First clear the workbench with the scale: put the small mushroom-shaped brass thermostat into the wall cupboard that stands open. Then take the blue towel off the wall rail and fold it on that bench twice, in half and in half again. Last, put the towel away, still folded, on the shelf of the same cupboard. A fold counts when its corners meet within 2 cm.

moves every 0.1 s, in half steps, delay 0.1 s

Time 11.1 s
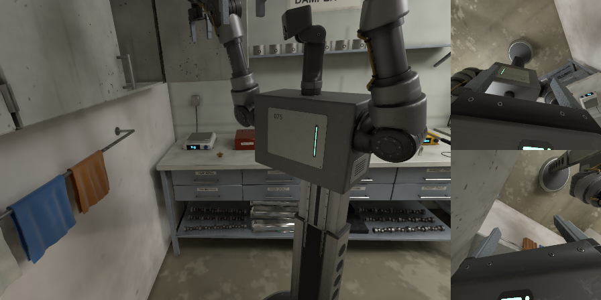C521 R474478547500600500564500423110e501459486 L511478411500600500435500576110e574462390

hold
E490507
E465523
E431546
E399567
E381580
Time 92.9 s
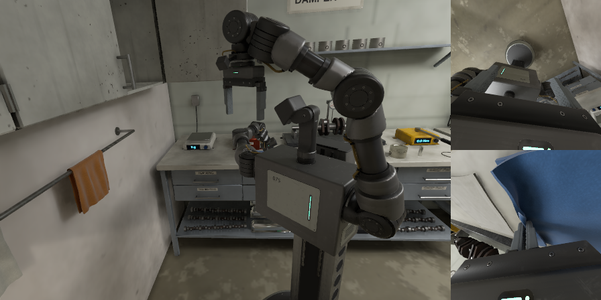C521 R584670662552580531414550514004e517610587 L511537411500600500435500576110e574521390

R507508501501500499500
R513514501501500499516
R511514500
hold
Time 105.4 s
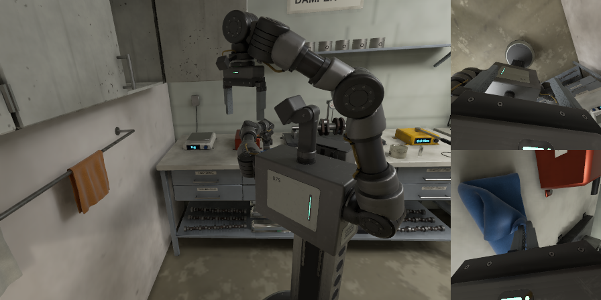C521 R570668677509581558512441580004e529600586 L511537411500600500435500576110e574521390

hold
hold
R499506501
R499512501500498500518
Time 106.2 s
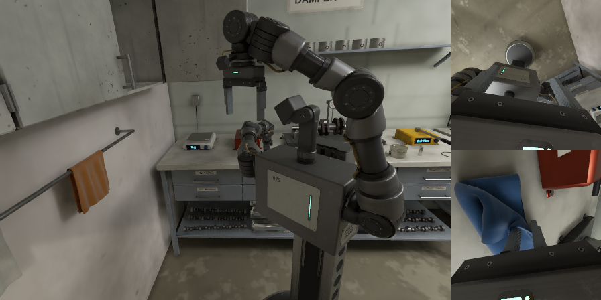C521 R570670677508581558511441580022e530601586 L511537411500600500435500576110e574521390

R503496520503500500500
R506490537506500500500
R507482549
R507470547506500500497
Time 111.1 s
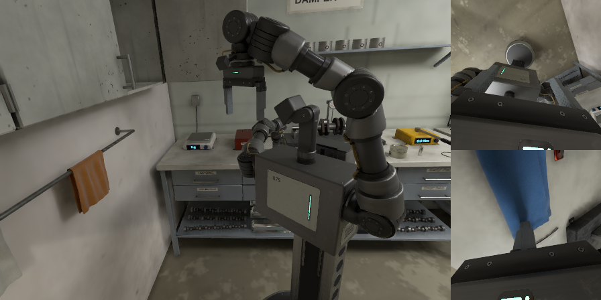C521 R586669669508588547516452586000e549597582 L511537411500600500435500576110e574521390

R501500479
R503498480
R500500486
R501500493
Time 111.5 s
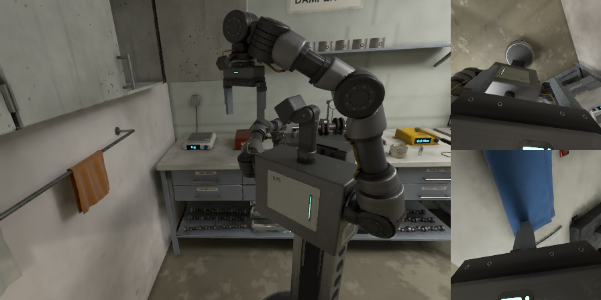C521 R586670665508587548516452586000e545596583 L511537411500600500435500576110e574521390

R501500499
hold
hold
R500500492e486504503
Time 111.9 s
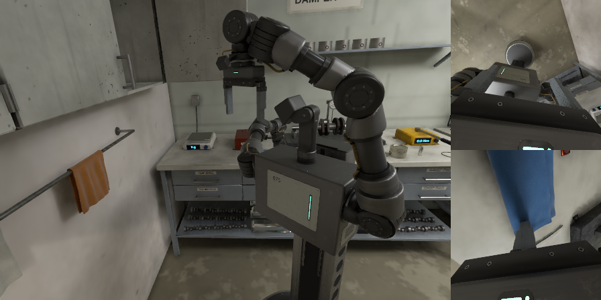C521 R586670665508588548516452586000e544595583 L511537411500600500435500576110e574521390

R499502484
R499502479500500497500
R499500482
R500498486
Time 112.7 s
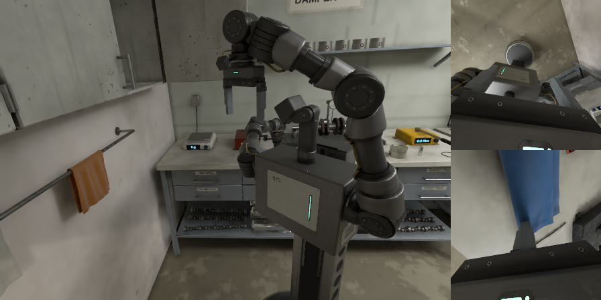C521 R586670661509587548516451586000e539594584 L511537411500600500435500576110e574521390

hold
R500500500
R499500501
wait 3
R500500511e508512500
R500498520e520518500
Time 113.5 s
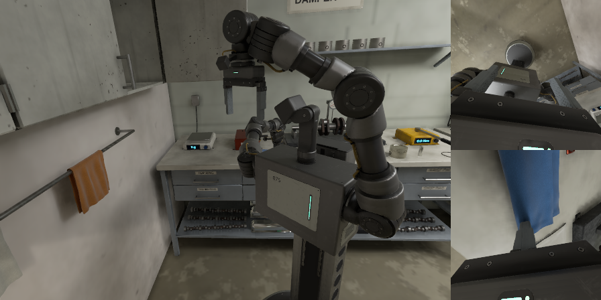C521 R586670661509587548516451586000e539595584 L511537411500600500435500576110e574521390

R500494528e531520497
R496488530499500501500e537518494
R482476530497500503500e533508493
R462466527494500503500
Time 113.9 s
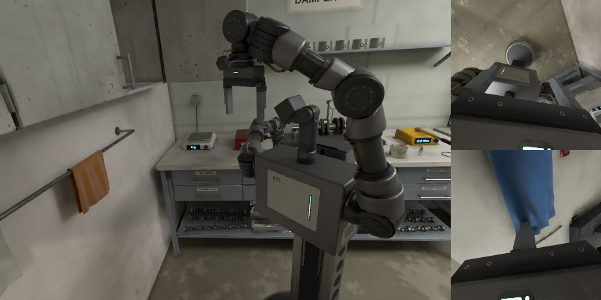C521 R586669666509588547516452586000e543598584 L511537411500600500435500576110e574521390

R435474526492500503500
R419494524490500501500
R422518521492500500500
R443532517493500501500
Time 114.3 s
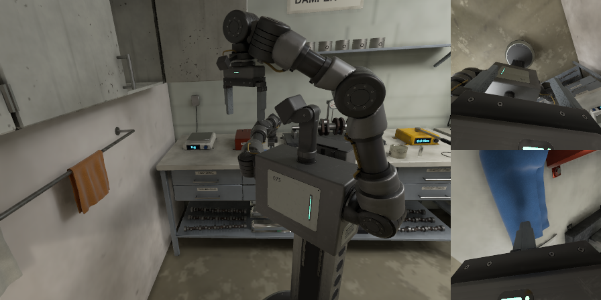C521 R575665670508590543517457588000e547599583 L511537410500600500435500576110e574520390

R472540509
R489540500
R486526483500498500500
R476512468
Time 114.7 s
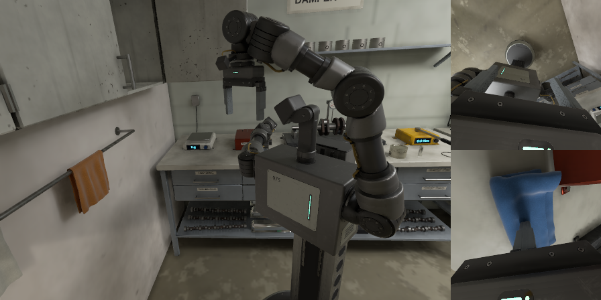C521 R568672673507592540517460590000e547605584 L511537411500600500435500576110e574520390

R466500458497500500500
R463502455
R466502455
R467502453496500501500
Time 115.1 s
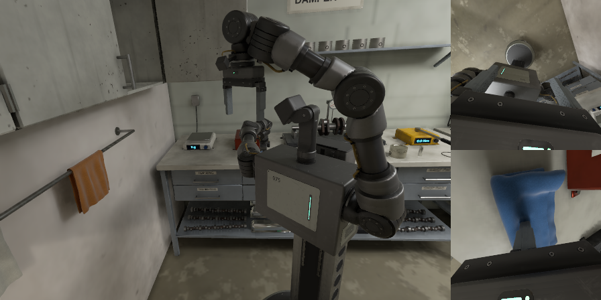C521 R563673666507592539517460590000e527600586 L511537411500600500435500576110e574520390

R467502453
R467498456496502501500
R482474473497506503500
R499448493500512506510
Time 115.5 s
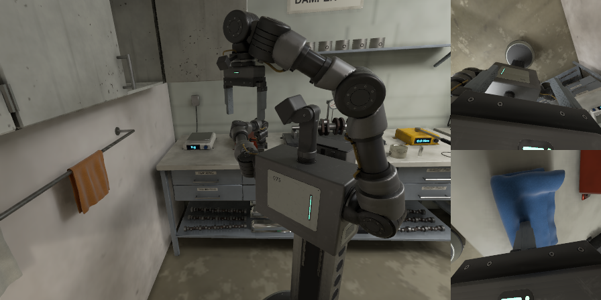C521 R557673657507592538517461591000e513598586 L511537411500600500435500576110e574520390

R516448504501522510507
R524466507504532516507
R524486507506538517500e531480500
R521492510506540517506
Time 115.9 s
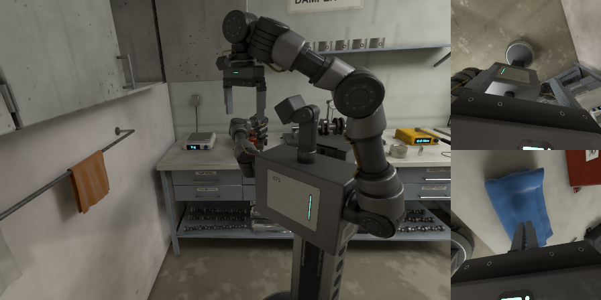C521 R558665657506592538531462587004e514594585 L511537411500600500435500576110e574520390

R520498508506538517500
R523498508506538517503
R523500508506538517500
R523498508506540517504
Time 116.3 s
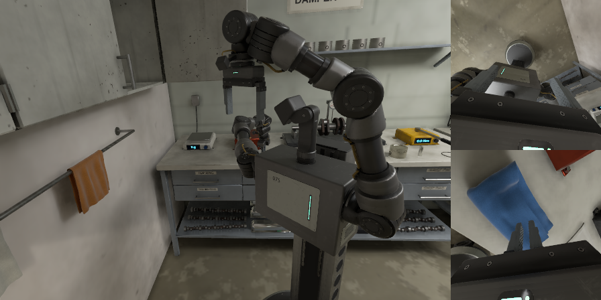C521 R562664659506592540556464574013e519592585 L511537411500600500435500576110e574521390

R523498508507540516500
R523498508507538516500e518506501
R521500510507538516500
R523500508506538517506
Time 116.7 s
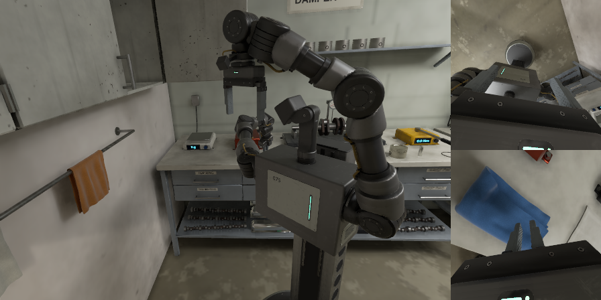C521 R566664661507591542577469555017e523591585 L511537411500600500435500576110e574521390

R523500508507540518500
R524498507506540517503e520506500
R523498508506538517500
R523498508507538516503
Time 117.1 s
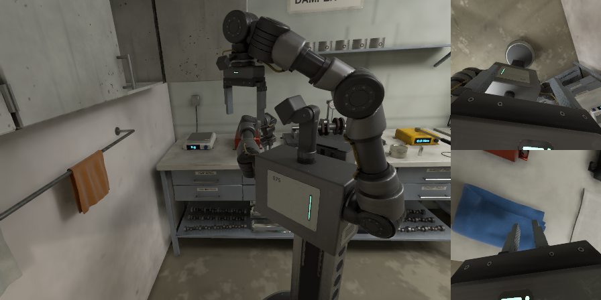C521 R571664662507590543592477532026e527592585 L511537411500600500435500576110e574521390

R523500508507538516500
R523500508507538516503e517506500
R523500508506538517500
R523500508506538517503
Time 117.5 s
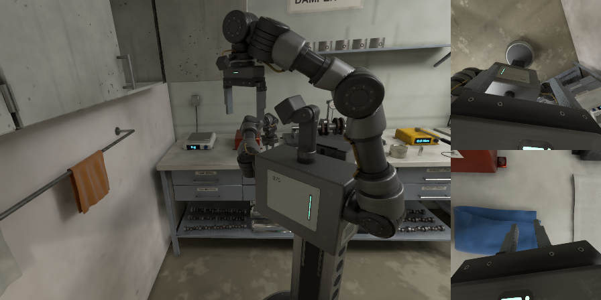C521 R575663664509589545599487507032e531593585 L511537411500600500435500576110e574521390

R523498508506540517500
R521498507507538516500e520508500
R514500503504526510500
R507500501
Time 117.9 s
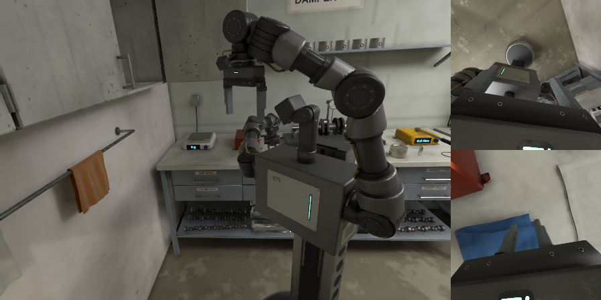C521 R579663666511588545598498481035e536593585 L511537411500600500435500576110e574521390

hold
hold
hold
hold
R467512484501494501529
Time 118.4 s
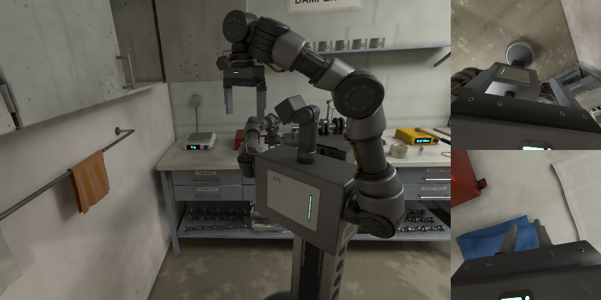C521 R580663666511588546597500476035e536594585 L511537411500600500435500576110e574521390

R438526472501490501540
R428536470500490500500
R449536480499494499500
R477526497
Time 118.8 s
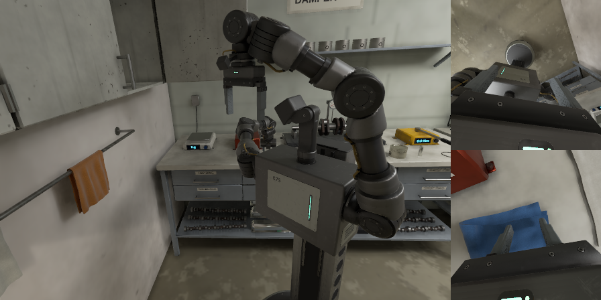C521 R570668662509588547598500481062e524595586 L511537411500600500435500576110e574521390

R496516510
R503506520
R501502524
R501500527
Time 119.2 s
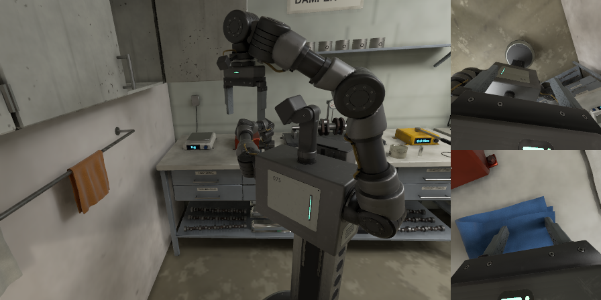C521 R569671663508588546598500482075e523597586 L511537411500600500435500576110e574521390

R500500525
R501502516
R501500507
hold
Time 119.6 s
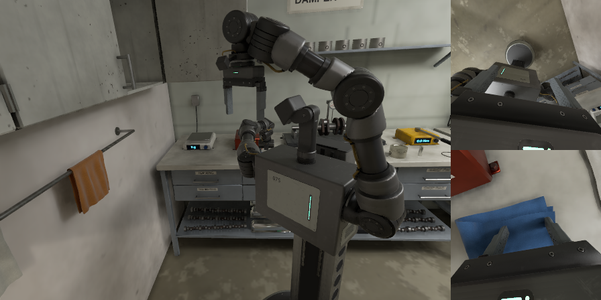C521 R568671667508588546598500482075e528598586 L511537411500600500435500576110e574521390

hold
hold
R499500487
R496500473
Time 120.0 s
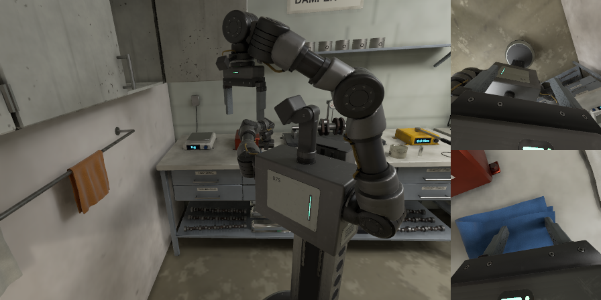C521 R569671667508588546598500482075e528598586 L511537411500600500435500576110e574521390

R493500465
R493500462
R494500463
R497498466500500500492
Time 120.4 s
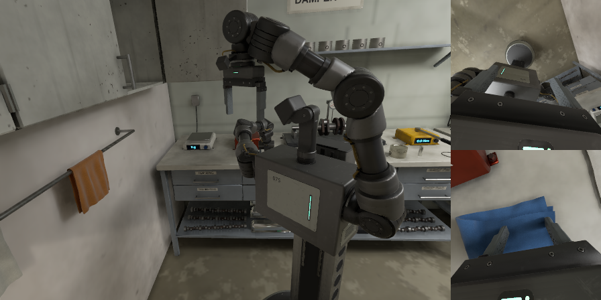C521 R568671661508588546598500482075e521597586 L511537411500600500435500576110e574521390

R503484477
R513466490500500500490
R535468499500500500490
R554484503500500500467
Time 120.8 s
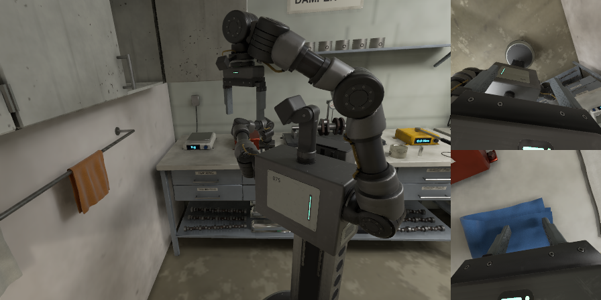C521 R568667657508588547598500482062e517595586 L511537411500600500435500576110e574521390

R565500503
R564504504
R544504501
R520502500
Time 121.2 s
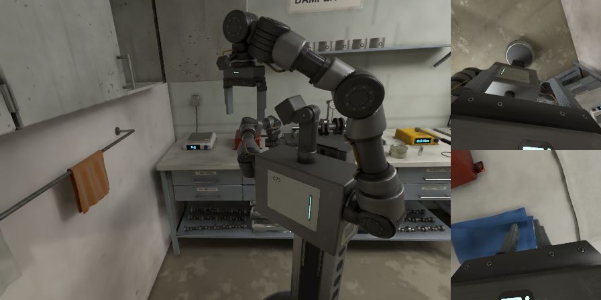C521 R580667658508588547598500482032e528594586 L511537411500600500435500576110e574521390

hold
hold
hold
R501508501
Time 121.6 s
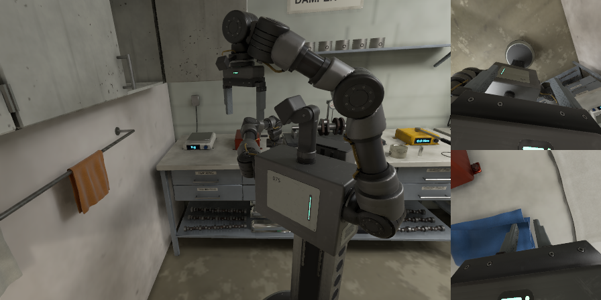C521 R581667658508588547598500482032e531595585 L511537411500600500435500576110e574521390

R501516501
R500522503
R499520501
R499514501
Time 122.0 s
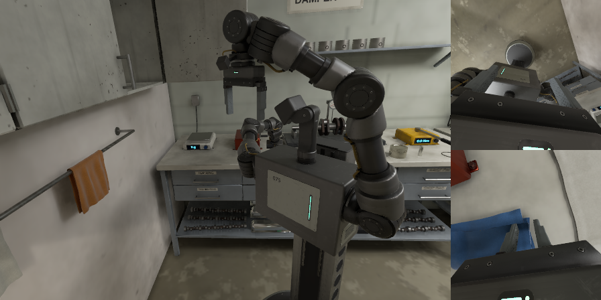C521 R581670658508588547598500482032e531596586 L511537411500600500435500576110e574521390

R500506500
hold
R501500499499500499468
hold
hold
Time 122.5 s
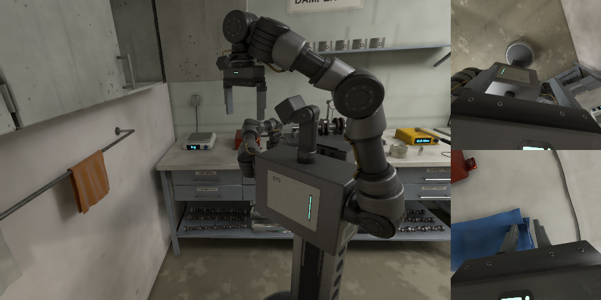C521 R581671658509588546598500482032e531597586 L511537411500600500435500576110e574521390

hold
R500500500
hold
hold
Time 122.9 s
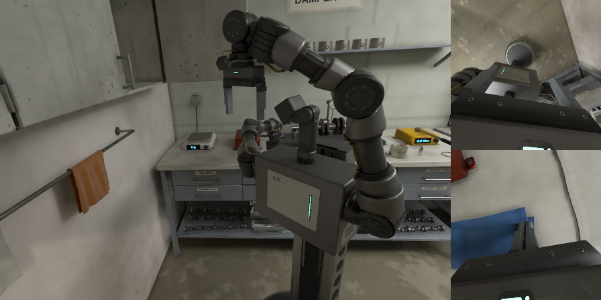C521 R581671658509588546598499482002e531597586 L511537411500600500435500576110e574521390

hold
R501500501
R503494508501502501500
R503490517
R504490524
R503496528
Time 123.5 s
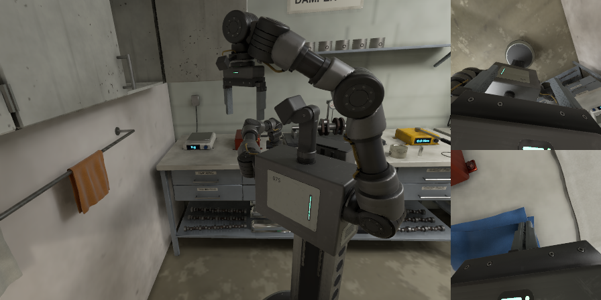C521 R581670660509588546598500481002e533597585 L511537411500600500435500576110e574521390

R504500533
R503500531
R504500530503500500500
R503498528
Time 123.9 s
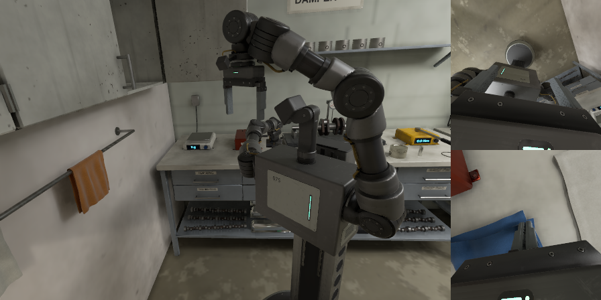C521 R582670666509588546598500481002e540599585 L511537411500600500435500576110e574521390

R503500520
hold
hold
hold
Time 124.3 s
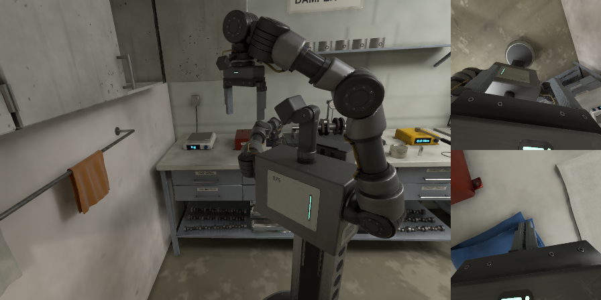C521 R582670670509588547598500481002e546601584 L511537411500600500435500576110e574521390

hold
R497480497503496500500
R496462493504490499500
R494448489507488499500
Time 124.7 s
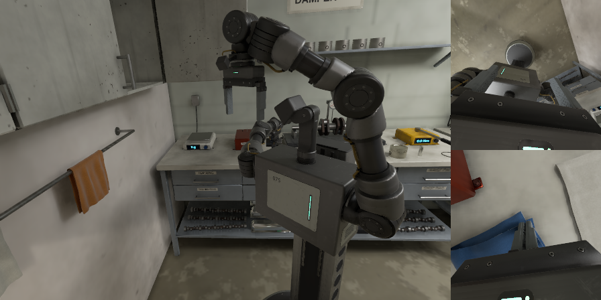C521 R582669670508587548598501482002e545601584 L511537411500600500435500576110e574521390

R493450484507488499500
R493452479507488499500
R494456475507490499500
R496460470510490499500
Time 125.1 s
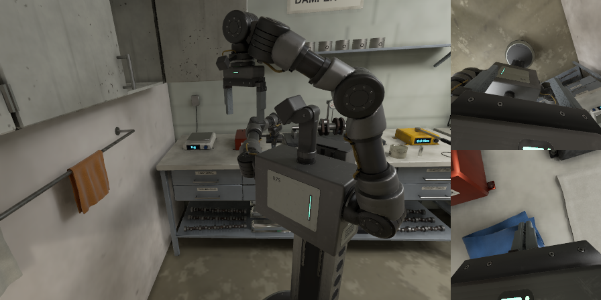C521 R581660667505585552599500490002e538594584 L511537411500600500435500576110e574521390

R494464469510490499500
R496476479
hold
hold
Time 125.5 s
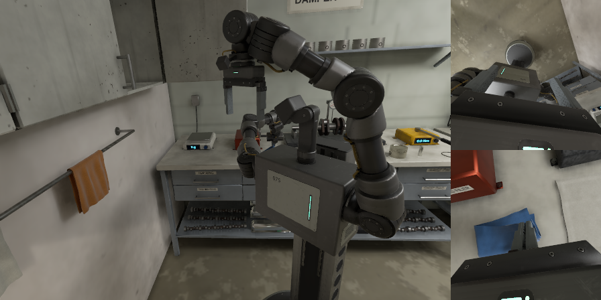C521 R580653662503582558600499495002e531589584 L511537411500600500435500576110e574521390

hold
hold
hold
R500510514501498501500
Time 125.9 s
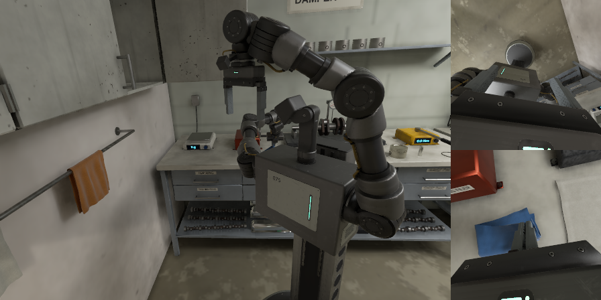C521 R580653662503582557600500496002e531589584 L511537411500600500435500576110e574521390

R501522530
R501530538501496501500
R503530540503498500500
R500532534
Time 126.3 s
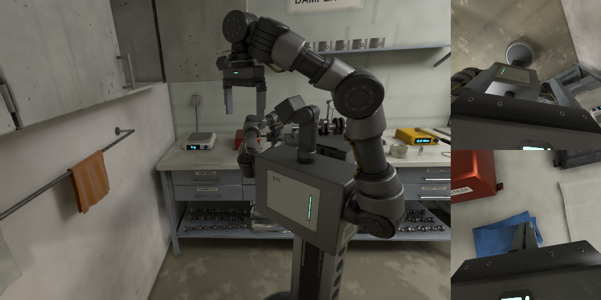C521 R580656666502582558600500497002e535592584 L511537411500600500435500576110e574521390

R499534527
R499534521501498499500
R500536520
R500536517
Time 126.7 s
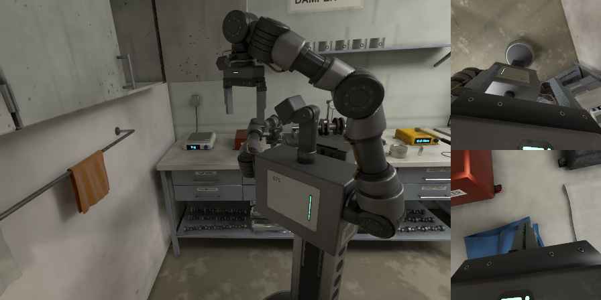C521 R580663672501581559600500497002e541597584 L511537411500600500435500576110e574521390

R500534517500500500529
R499522510
hold
hold
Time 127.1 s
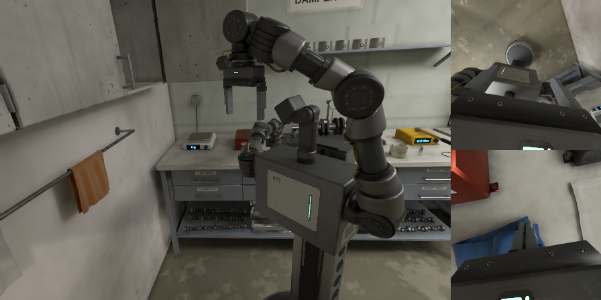C521 R580669675501581558600500498002e545603584 L511537411500600500435500576110e574521390

hold
hold
hold
hold
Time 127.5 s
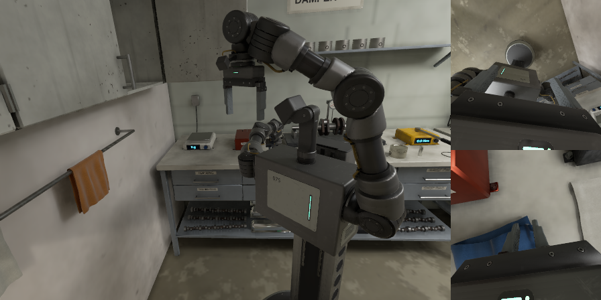C521 R580669675501581559600500498032e545603584 L511537411500600500435500576110e574521390

R500498500
R501490501
R504480501
R506474503
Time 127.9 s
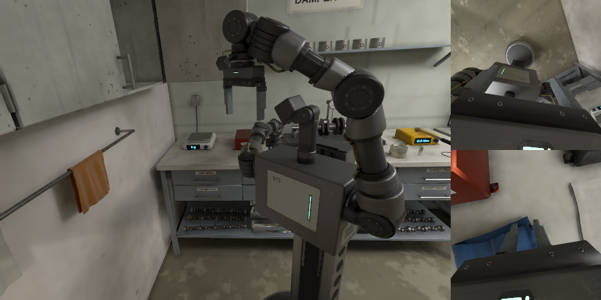C521 R580668675501581559600500498031e545602584 L511537411500600500435500576110e574521390

R504476501
R503484500
hold
hold
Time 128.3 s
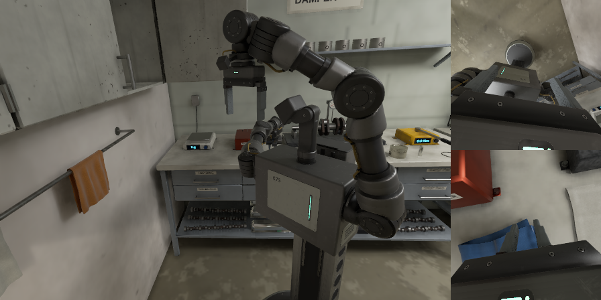C521 R581664675501581559600500498031e547600583 L511537411500600500435500576110e574521390

hold
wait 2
Re499510501
Re497518503
R500500500
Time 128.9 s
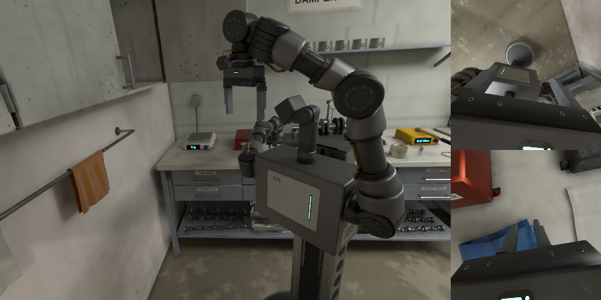C521 R581664675501581559600500498031e547601583 L511537411500600500435500576110e574521390

Re496520501
hold
Re490522501 L501500499
hold
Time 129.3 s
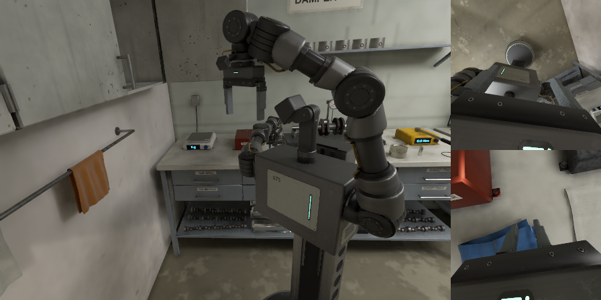C521 R581664675501581558600500498031e546604584 L511537411500600500435500576110e575520390

Re489520503
hold
Re484524504
hold
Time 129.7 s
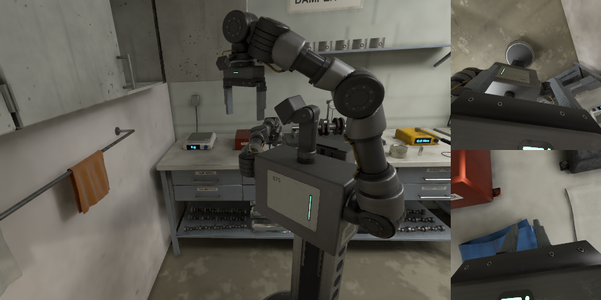C521 R581664675501581558600500498031e545607584 L511537411500600500435500576110e574521390

Re483528503
Re483530506
hold
Re486532503
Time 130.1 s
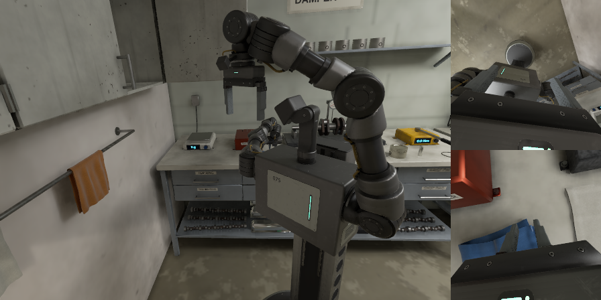C521 R581664675501581558600500498031e542612585 L511537411500600500435500576110e574521390

R501504504503500500500
R501520516503496500500e506530497
R504532524503496500500e523518494
R504540521503496500500e524516493
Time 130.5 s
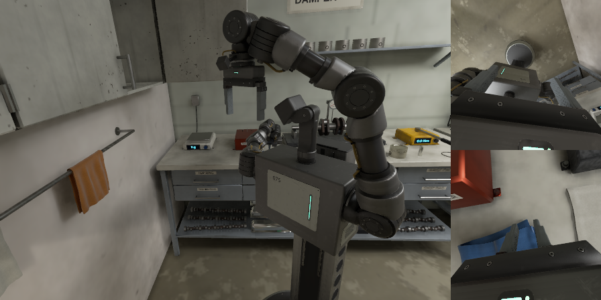C521 R581665676501580559600500499031e540617585 L511537411500600500435500576110e574520390

R503538514e516516493
R503534506
R500530500
R500518500
